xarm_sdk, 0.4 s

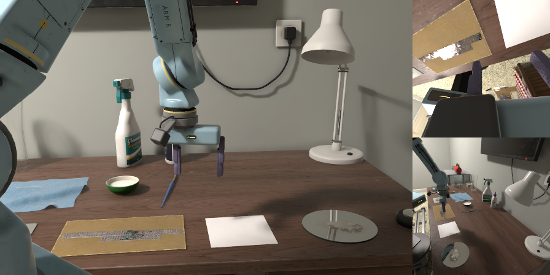R 489 56 138, -1 1 -100, 52 -85 -2, 72. Camera -99 -473 399, 76 60 -24, 62 -79 -2
arm.set_servo_cartesian([489.2, 55.5, 137.8, -179.0, 0.2, 31.5])
arm.set_gripper_position(850)

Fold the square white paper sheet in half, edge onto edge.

arm.set_servo_cartesian([510.9, -10.4, 82.7, -179.0, -0.3, 40.4])
